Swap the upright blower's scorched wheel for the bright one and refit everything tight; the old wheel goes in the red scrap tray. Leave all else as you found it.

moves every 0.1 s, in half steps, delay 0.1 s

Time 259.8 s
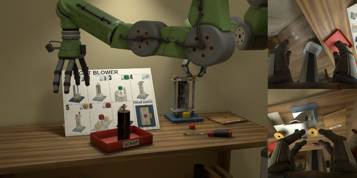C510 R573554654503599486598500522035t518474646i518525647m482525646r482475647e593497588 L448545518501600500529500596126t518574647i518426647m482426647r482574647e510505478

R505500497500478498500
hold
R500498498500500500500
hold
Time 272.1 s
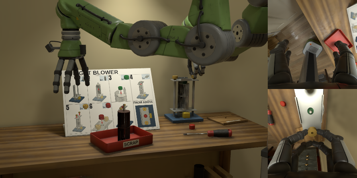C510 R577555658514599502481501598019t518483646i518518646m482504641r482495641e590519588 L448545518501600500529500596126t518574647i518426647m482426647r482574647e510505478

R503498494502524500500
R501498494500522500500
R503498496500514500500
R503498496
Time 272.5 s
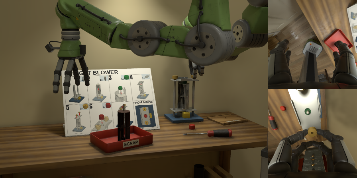C510 R577555658515599501496500600019t518483646i518518646m482504641r482495641e590518588 L448545518501600500529500596126t518574647i518426647m482426647r482574647e510505478

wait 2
Rt500523489i500467482m500479487r500521487
Rt500508497i500488496m500492497r500508497
Rt500499500i500500501m500500501r500500501
Rt500499500i500501500m500501500r500499500e498490500
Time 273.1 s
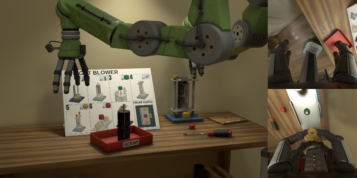C510 R577555658515599500497500600021t518482646i518519646m482505642r482494642e590518588 L448545518501600500529500596126t518574647i518426647m482426647r482574647e510505478

Rt500499500i500501500m500501499r500499499
R501496496t500499500i500502499m500502499r500499499
R500482498t500495500i500505500m500508501r500492501
R499466496t501493500i500506500m500514503r500487503e498466502
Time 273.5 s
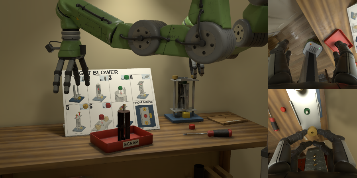C510 R577554657515599500498500600026t518479646i518521647m482508642r482492642e590517588 L448545518501600500529500596126t518574647i518426647m482426647r482574647e510505478

R498458489500496498500t501496500i500504500m500514504r500487503e497456493
R496458477501492496500i500501500m500511503r500490503e497460485
R491470453501488494500r500494502e497474463
R485488430500482492500m500504501e497488440
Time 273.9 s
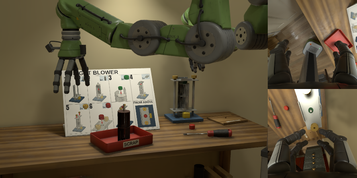C510 R576546655516599502494499600036t519474646i518526647m482523646r482478646e590509586 L448545518501600500529500596126t518574647i518426647m482426647r482574647e510505478

R483502419500476490500r500498500e499498429
R483512419500474488500e502502427
R485522422500472488500r500499500e504508427
R485532428502470488500e508514428
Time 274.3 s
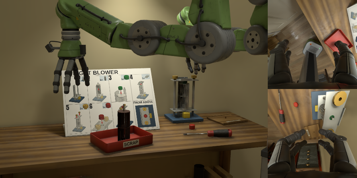C510 R572547638523597507476499597035t519474646i518525647m482525647r482475646e590508570 L448545517501600500529500596126t518574647i518426647m482426647r482574647e510505478

R486542434502470488500
R487550440502470488500
R487558449504470489500
R490568455506468489500
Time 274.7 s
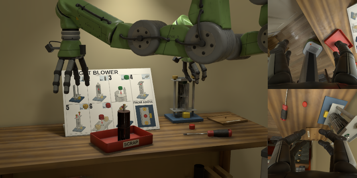C510 R569557625529594516454499589035t519474646i518525647m482525647r482475646e593514555 L448545517501600500529500596126t518574647i518426647m482426647r482574647e510505478

R491576462507468487500
R492582466508468489500
R493588472508468491500
R496592479508468491500
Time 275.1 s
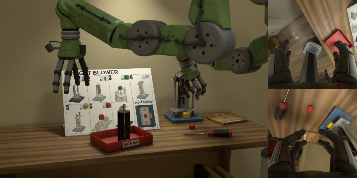C510 R567574618532591528434500575035t519474646i518525647m482525647r482475646e597526544 L448545517501600500529500596126t518574647i518426647m482426647r482574647e510505478

R496586487507474493500
R500576492507480495500
R501556496504486499500
R500534498504492501500
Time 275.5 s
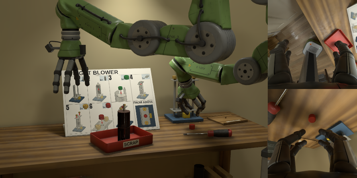C510 R566593616531587538421501561035t519474646i518525647m482525647r482475646e602535537 L448545517501600500529500596126t518574647i518426647m482426647r482574647e510505478

R502514498
R502504498
hold
hold
hold
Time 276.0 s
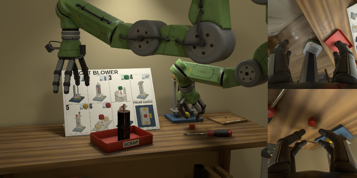C510 R566595616530587540420500560035t519474646i518525647m482525647r482475646e602536536 L448545517501600500529500596126t518574647i518426647m482426647r482574647e510505478

hold
R502498502
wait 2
R502500498
hold
R502502498
R504512499
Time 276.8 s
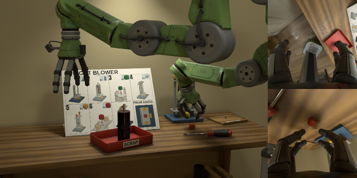C510 R566595616530587540420500560035t519474646i518525647m482525647r482475646e602536536 L448545517501600500529500596126t518574647i518426647m482426647r482574647e510505478

R504522499
R504528499
R504530499
R502528498
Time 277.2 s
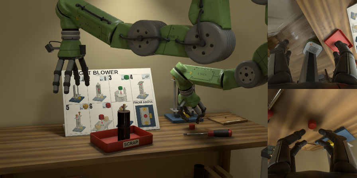C510 R567599616530587540420500560035t519474646i518525647m482525647r482475646e602537536 L448545517501600500529500596126t518574647i518426647m482426647r482574647e510505478

R500520500
R502512498
hold
hold
